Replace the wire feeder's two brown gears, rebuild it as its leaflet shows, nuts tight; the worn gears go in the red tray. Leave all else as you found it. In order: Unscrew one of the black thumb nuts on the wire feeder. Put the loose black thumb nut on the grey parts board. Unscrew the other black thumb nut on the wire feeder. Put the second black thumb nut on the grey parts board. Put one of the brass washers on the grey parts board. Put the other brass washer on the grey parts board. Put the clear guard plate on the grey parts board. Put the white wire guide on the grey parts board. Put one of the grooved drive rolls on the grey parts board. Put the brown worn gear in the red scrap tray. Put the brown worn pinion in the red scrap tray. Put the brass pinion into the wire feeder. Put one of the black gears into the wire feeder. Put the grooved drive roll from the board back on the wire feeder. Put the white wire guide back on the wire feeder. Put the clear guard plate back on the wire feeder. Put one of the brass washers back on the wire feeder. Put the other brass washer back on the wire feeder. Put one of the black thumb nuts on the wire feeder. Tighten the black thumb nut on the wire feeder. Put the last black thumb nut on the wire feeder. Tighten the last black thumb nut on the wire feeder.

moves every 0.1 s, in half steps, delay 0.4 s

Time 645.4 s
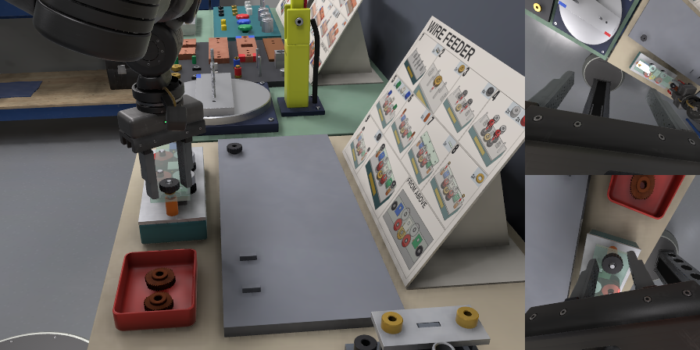C528 R465607435501600499428500431044e466525379 L456519528500600500539500408110e402432564

R500500500500434500500
R500500500500434500500
R500500500500436500500
R500500500500436500500
R498498501500434500500
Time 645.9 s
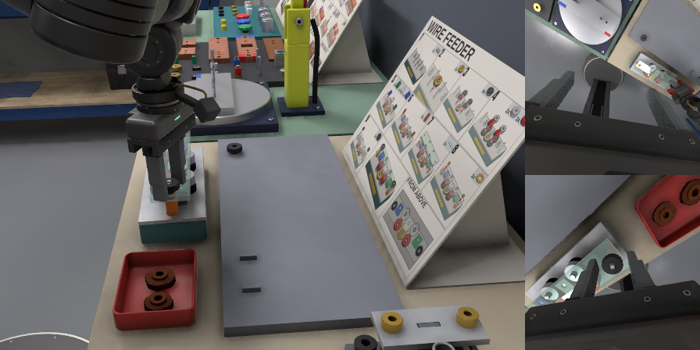C528 R465607435501600500478500403044e465526378 L456519528500600500539500408110e402432564

R498498501500434500500
R498500501500436500500
R500500500500446500500
R500500500500468500500
hold
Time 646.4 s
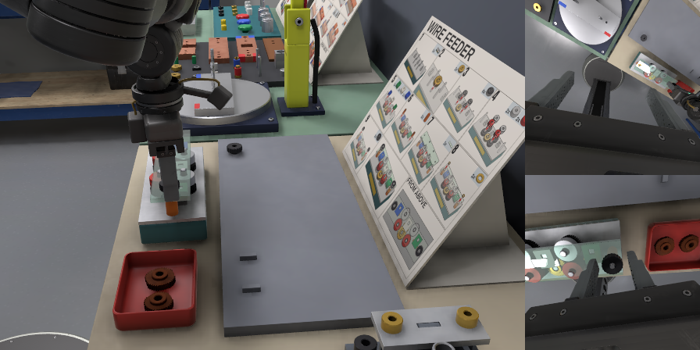C528 R465607436501600500535500406044e465526377 L456519528500600500539500408110e402432564

hold
hold
hold
hold
hold
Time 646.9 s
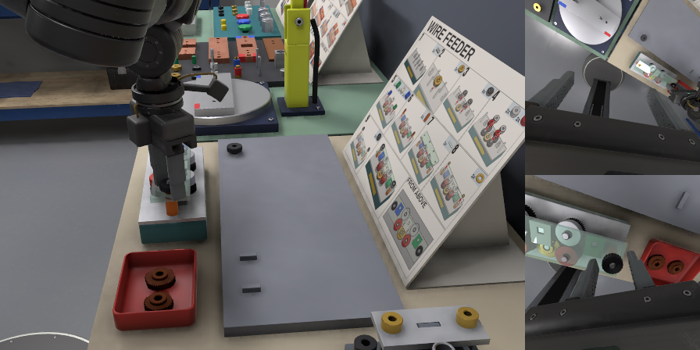C528 R465607436501600501557500418044e465526377 L456519528500600500539500408110e402432564

R500500500500500500497
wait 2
R500500500500500500497
hold
R500500500500500500497
hold
R500498500500500500497
hold
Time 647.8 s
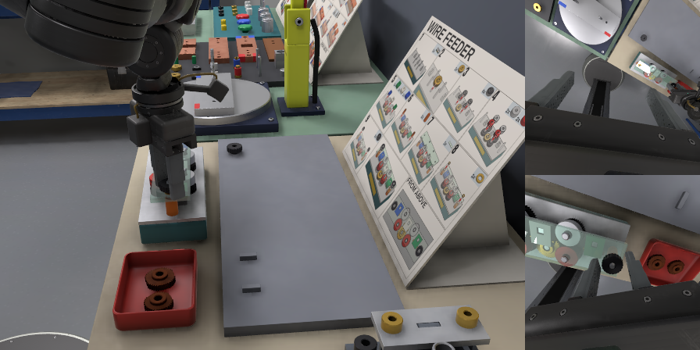C528 R465607436501600501558500418039e464526377 L456519528500600500539500408110e402432564

R501500502499500498497
hold
R500500500500500500497
hold
R500500500500500500497
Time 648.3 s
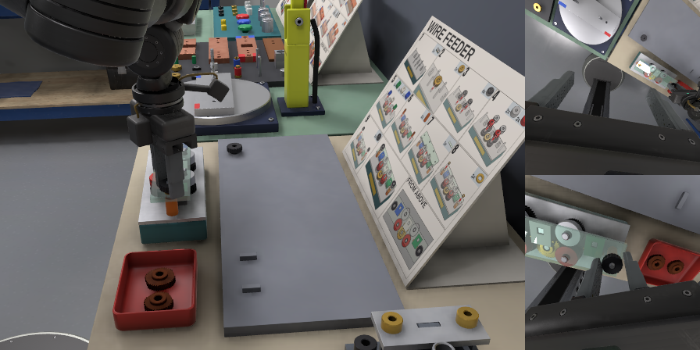C528 R465607436501600501558500418030e465526377 L456519528500600500539500408110e402432564

hold
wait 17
R500500500500512500500
R499500498500544500500
R499500498500570500500
R500500500500582500500
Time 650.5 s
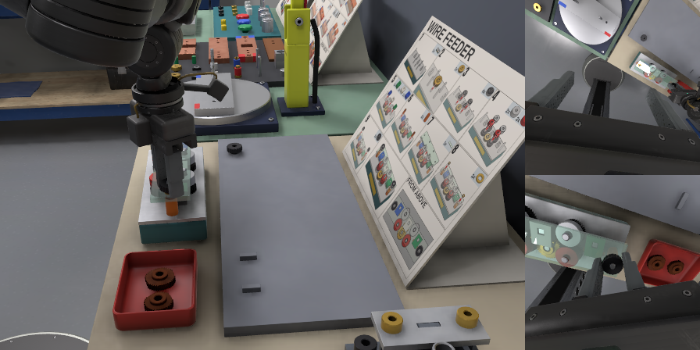C528 R465607436502600501557500418029e465526377 L456519528500600500539500408110e402432564

R500500500500586500500
R500500500500586500500
R500500500500586500500
R500500500500584500497
R500500500500584500500
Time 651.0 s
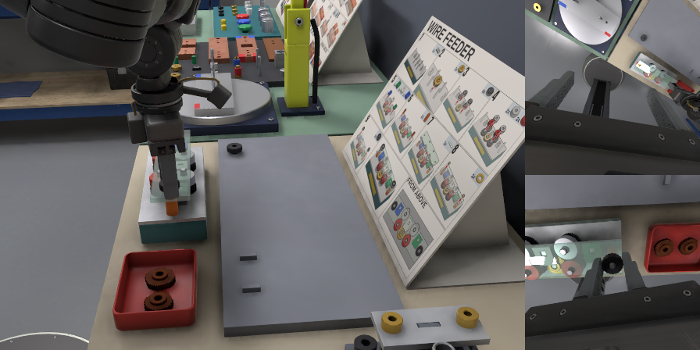C528 R465607436502600500513500401030e465526378 L456519528500600500539500408110e402432564

R500500500500586500500
R498500501500586500500
R498498501500584500500
R498498501500586500500
R500500500500586500500
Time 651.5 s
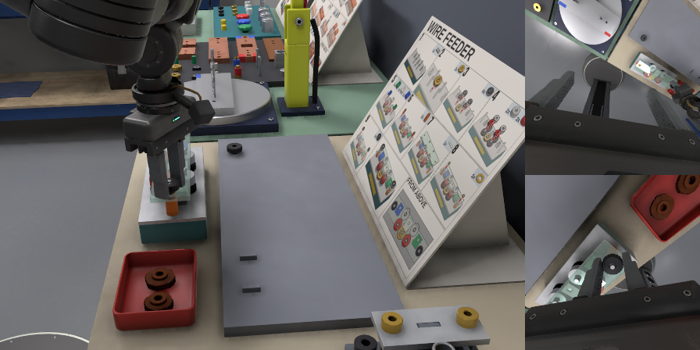C528 R465607435501600499442500419029e465526378 L456519528500600500539500408110e402432564

R500500500500584500500
R500500500500584500500
R500500500502584499500
R498500501502586499500
R498500501500586500500
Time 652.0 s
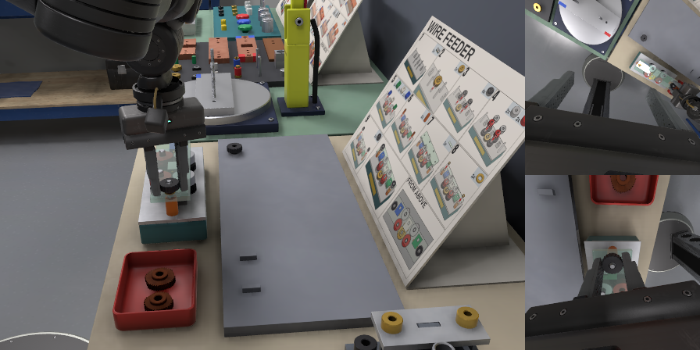C528 R465607435500600498402500480030e466525379 L456519528500600500539500408110e402432564

R498500501500584500500
R498500501500584500500
R500500500500572500500
R500500500500544500500
hold
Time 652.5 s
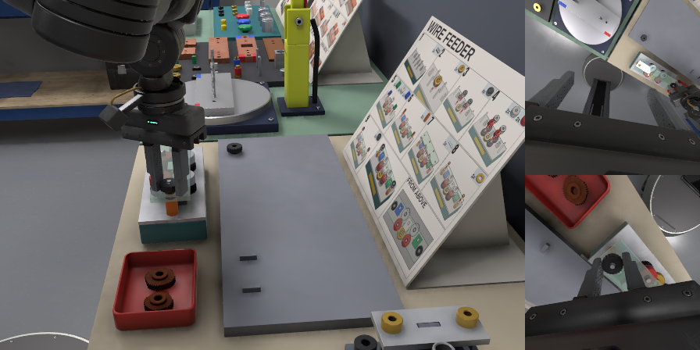C528 R465607435499600499415500553030e466526378 L456519528500600500539500408110e402432564

hold
R500500500500500500515
hold
hold
hold
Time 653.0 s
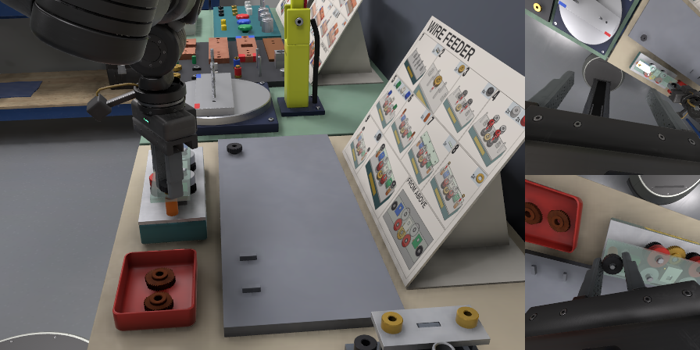C528 R464607435499600499443500582029e465526378 L456519528500600500539500408110e402432564

hold
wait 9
R500500500500490500500
R500500500500466500500
R500500500500446500500
R501500502500436500500
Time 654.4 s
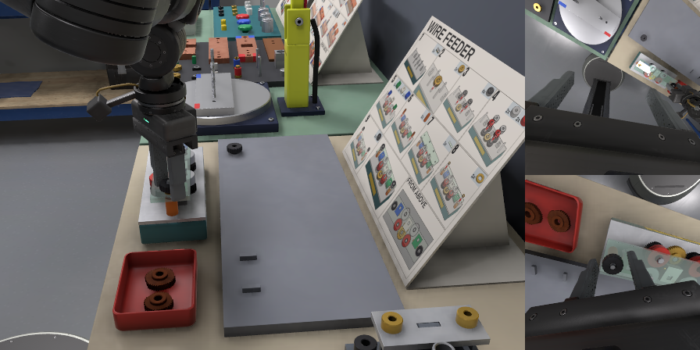C528 R465607435499600499443500582044e465526378 L456519528500600500539500408110e402432564

R499498503500434500500
R498498501500434500500
R500500500500434500500
R500500500500434500500
R500500500500436500500
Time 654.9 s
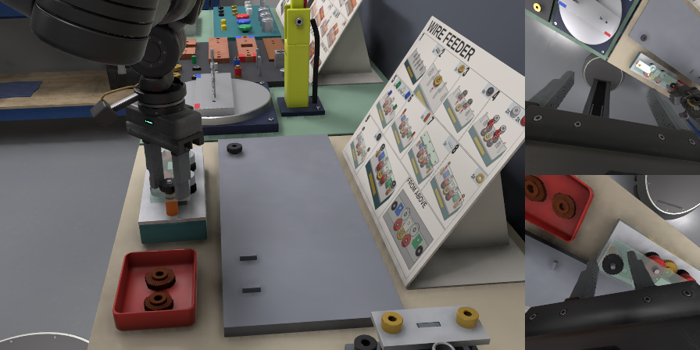C528 R465607435499600499416500555044e466526379 L456519528500600500539500408110e402432564

R500500500499436498500
R501500502499436498500
R501500502500434500500
R500500500498434501500
R500500500498436501500
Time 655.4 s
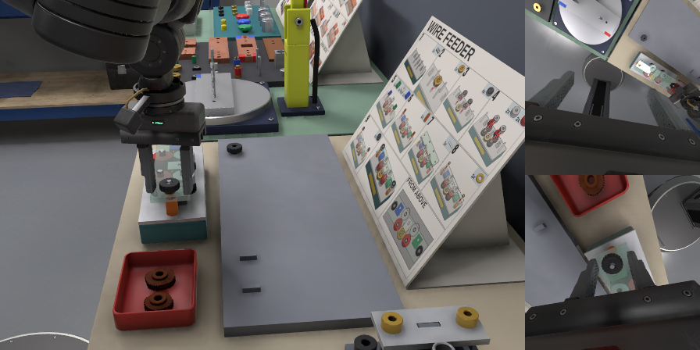C528 R465607435500600499400500500044e466526379 L456519528500600500539500408110e402432564

R500498500500436500500
R500498500500436500500
R500500500500434500500
R500500500500434500500
R500500500500434500500
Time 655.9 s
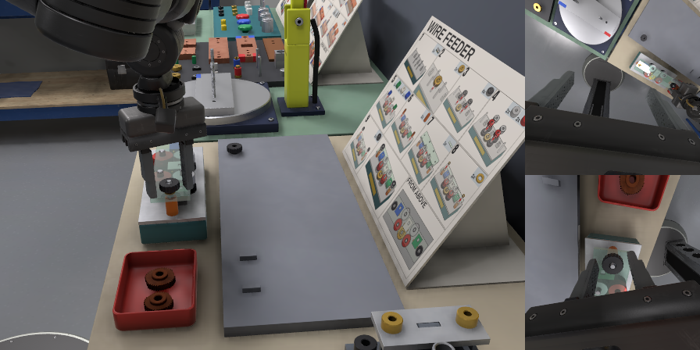C528 R465607436501600498417500445044e466525379 L456519528500600500539500408110e402432564

R500500500500436500500
R500500500500436500500
R500500500500436500500
R498500501500434500500
R498500501500434500500
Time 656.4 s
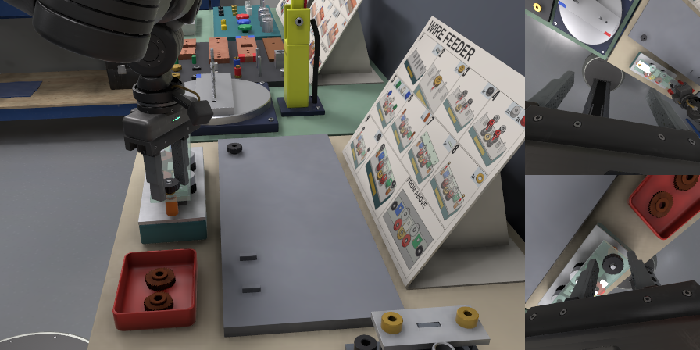C528 R465607436501600499461500408044e466526379 L456519528500600500539500408110e402432564

R498498501500436500500
R500498500500436500500
R500500500500434500500
R500500500500444500500
R500500500500468500500
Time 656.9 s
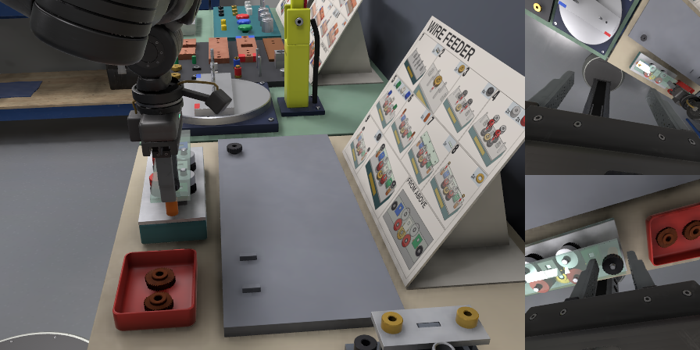C528 R465607436502600500518499402044e465526378 L456519528500600500539500408110e402432564

hold
hold
hold
R498500501
hold
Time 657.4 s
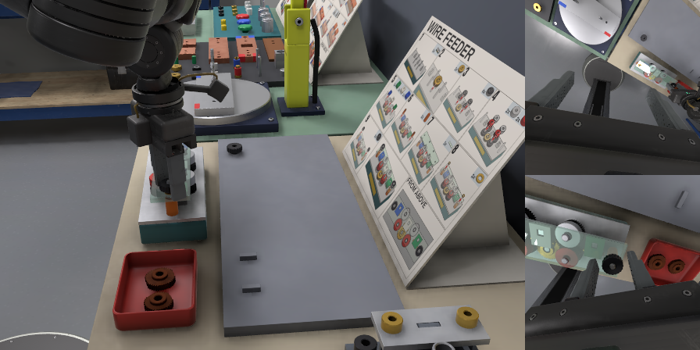C528 R465607436501600500558499418044e465526378 L456519528500600500539500408110e402432564

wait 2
R500500500500500500497
hold
R500500500500500500497
hold
R500498500500500500497
hold
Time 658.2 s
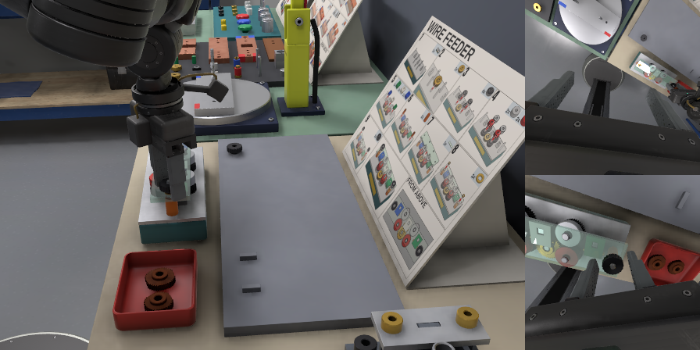C528 R465607436501600500557499418041e465526378 L456519528500600500539500408110e402432564

R500500500500500500497
hold
R498500501500500500497
hold
R501500502500500500497
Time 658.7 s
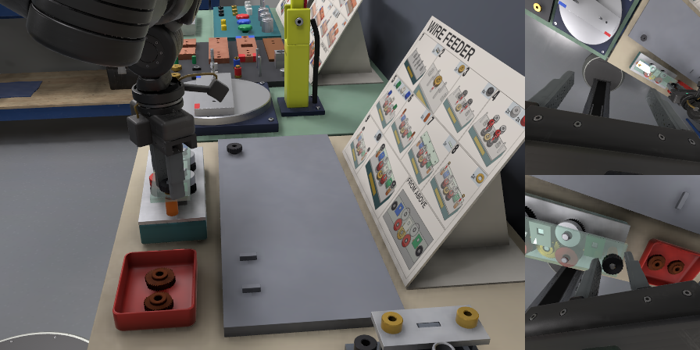C528 R465607436501600500557500418033e465526377 L456519528500600500539500408110e402432564

hold
R501500502500500500497
hold
hold
hold
hold
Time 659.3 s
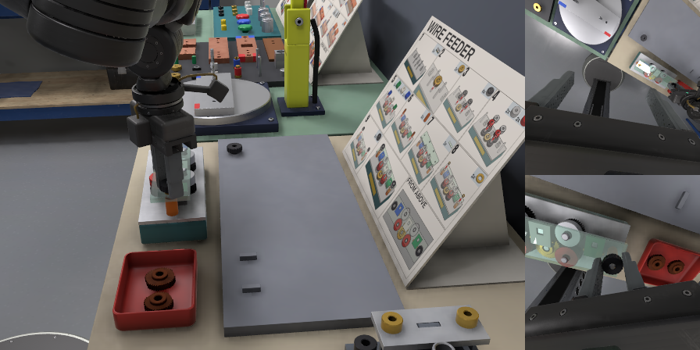C528 R465607436501600500557500418029e465526378 L456519528500600500539500408110e402432564

hold
hold
hold
hold
R500498500
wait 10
R500498500499512498500
R500498500499542498500
R498500501500570500500
R498500501500582500500
R498500501500586500500
R501500502500586500500
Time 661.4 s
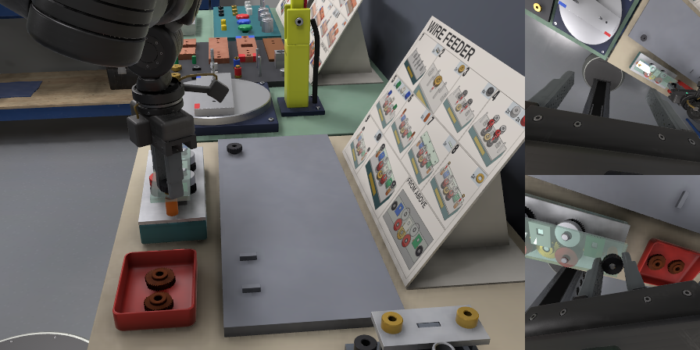C528 R465607436502600500552499415029e465526378 L456519528500600500539500408110e402432564

R501500502500586500500
R499500503500584500497
R498500501500584500500
R500500500500584500500
R500500500500584500500
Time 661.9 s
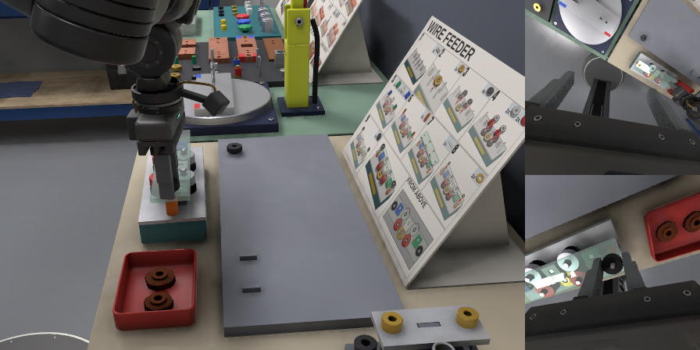C528 R465607435501600499482500402029e465526378 L456519528500600500539500408110e402432564

R500500500500584500500
R500500500500586500500
R500500500500586500500
R500498500500584500500
R500498500500584500500
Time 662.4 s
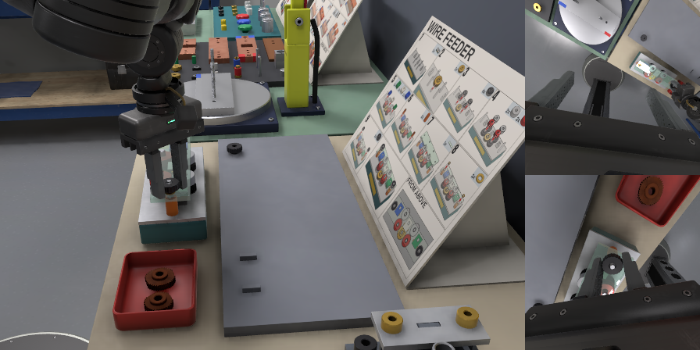C528 R465607436501600499420500439030e466526379 L456519528500600500539500408110e402432564

R500500500500586500500
R500500500500586500500
R500500500500476500500
hold
hold
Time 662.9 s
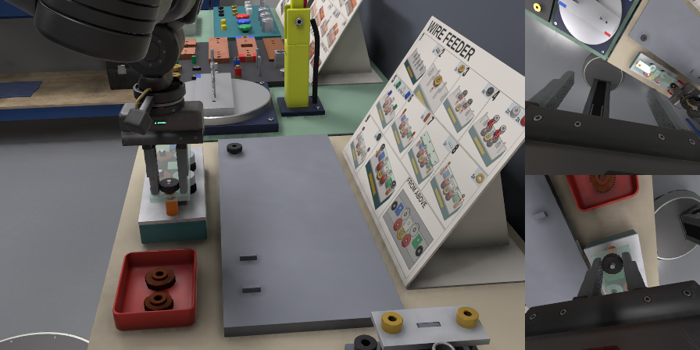C528 R465607435500600499401500510029e466526379 L456519528500600500539500408110e402432564

hold
R500498500500498500500
R500500500500500500516
hold
hold
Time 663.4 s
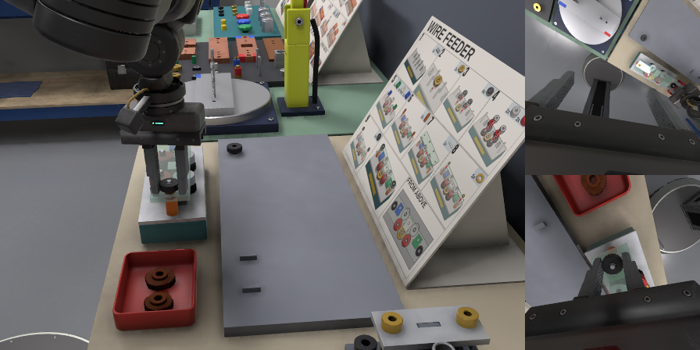C528 R465607435500600499400500508029e466525379 L456519528500600500539500408110e402432564

hold
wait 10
R500500500500490500500
R500500500500466500500
R500500500500446500500
R500498500500436500500
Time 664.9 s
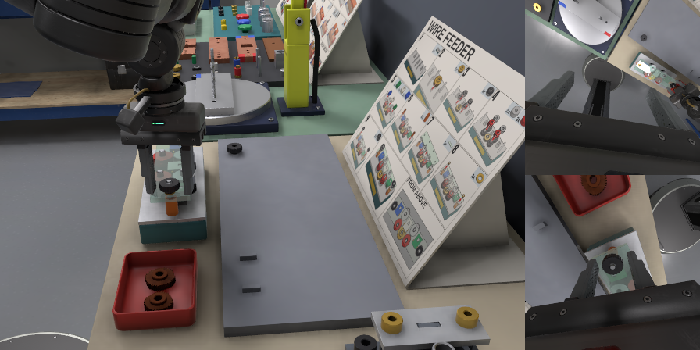C528 R465607435500600499400500508045e466525379 L456519528500600500539500408110e402432564

R498498501500434500500
R498500501500434500500
R501500502500444500500
R501500502500470500500
hold
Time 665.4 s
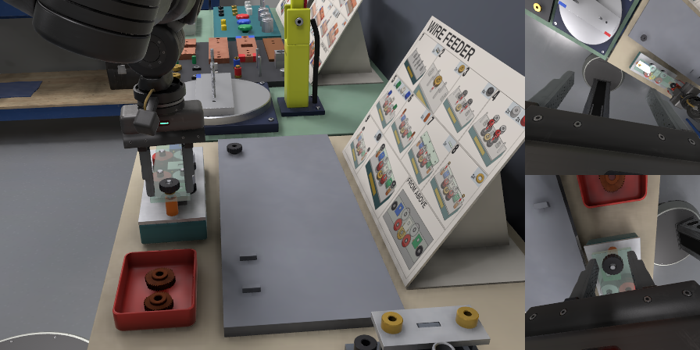C528 R465607435500600499405500470045e466526379 L456519528500600500539500408110e402432564

R500500500
hold
hold
hold
hold
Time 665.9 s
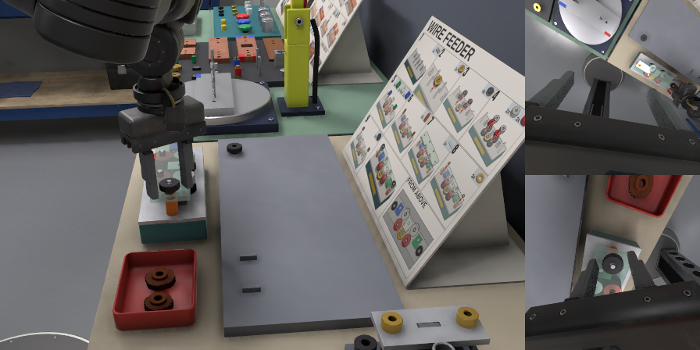C528 R465607436501600499418500442045e466526379 L456519528500600500539500408110e402432564

R500500500500500500493
hold
hold
R500500500500500500493
hold
R500498500499500498493
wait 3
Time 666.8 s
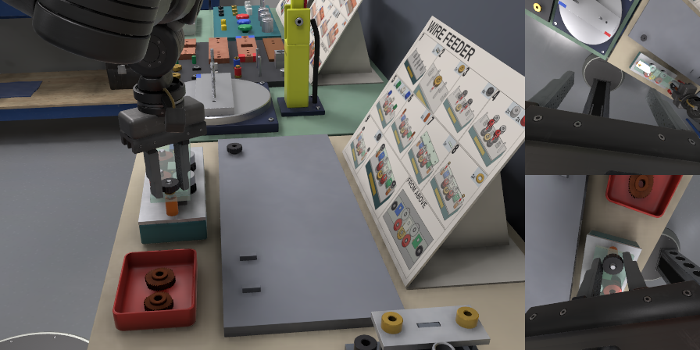C528 R465607435501600499418500442031e466526379 L456519528500600500539500408110e402432564

R500498500500500500493
R500498500500500500504
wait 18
R500498500500502500500
R500498500500510500500
R500498500500520500500
R499498503500524500500
R499500503500524500500
R499500503500524500500
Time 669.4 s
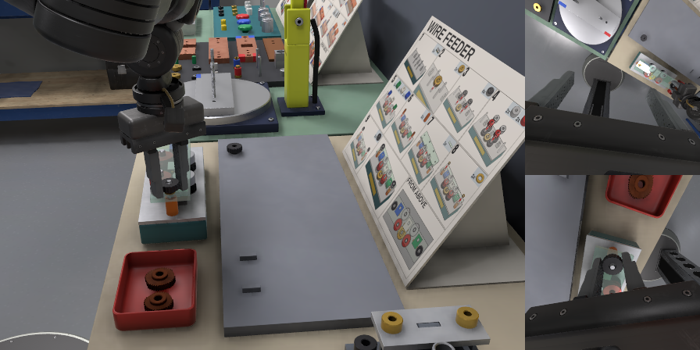C528 R465607435501600499418500443029e466526379 L456519528500600500539500408110e402432564

R500500500500522500500
R500500500500522500500
R500500500500524500500
R500500500500524500500
R500500500500518500500
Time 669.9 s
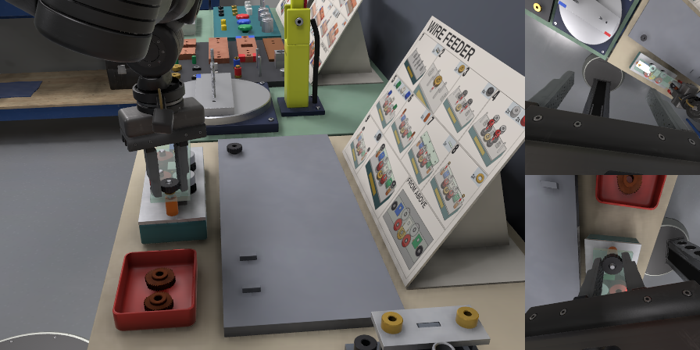C528 R465607436501600498408500461029e466526379 L456519528500600500539500408110e402432564

R500500500500512500500
R500500500500510500500
R500500500500510500500
R500500500500510500500
R500500500500510500500
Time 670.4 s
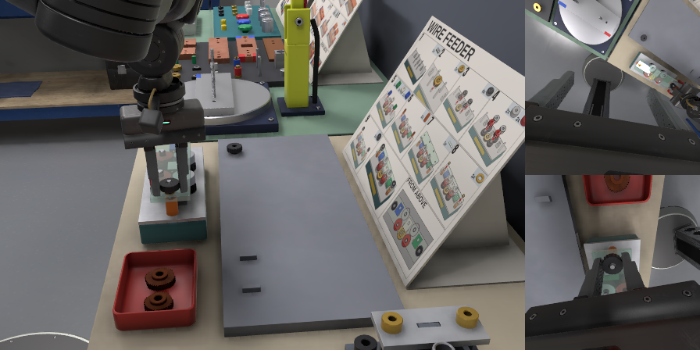C528 R465607435500600498403500476028e466526379 L456519528500600500539500408110e402432564

R500500500500510500500
R500500500500508500500
R500500500500498500500
hold
hold
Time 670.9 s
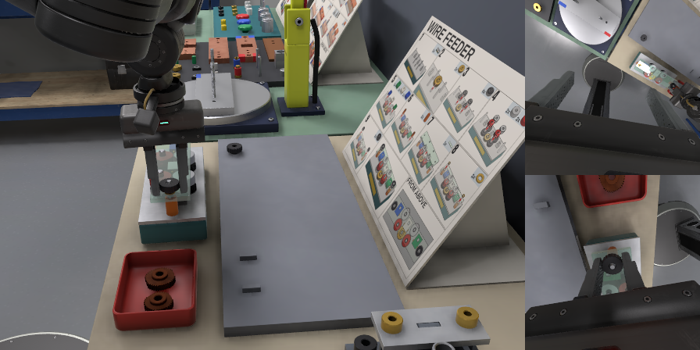C528 R465607435500600498401500483029e466526379 L456519528500600500539500408110e402432564

hold
hold
R500500500500500500516
hold
hold
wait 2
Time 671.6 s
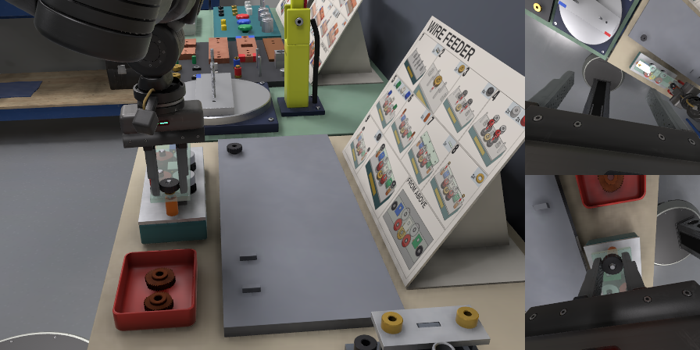C528 R465607435500600498401500483029e466526379 L456519528500600500539500408110e402432564

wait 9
R500500500500494500500
R500500500500478500500
R500500500500464500500
R500498500500458500500
R498498501500458500500
